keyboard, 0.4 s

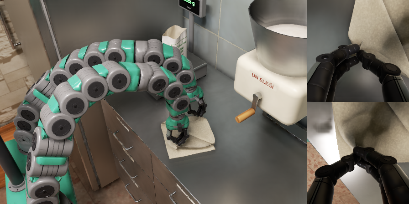R 36 1011 886, 0 100 0, 98 0 20, 0, tips 0 -4 145, 12 0 147, -12 4 147. L 136 987 1023, 26 97 1, -90 24 -37, 0, tips 0 6 147, 12 -5 148, -12 -4 148. Camera 1966, -4 66 75, 100 6 0

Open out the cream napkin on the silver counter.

-
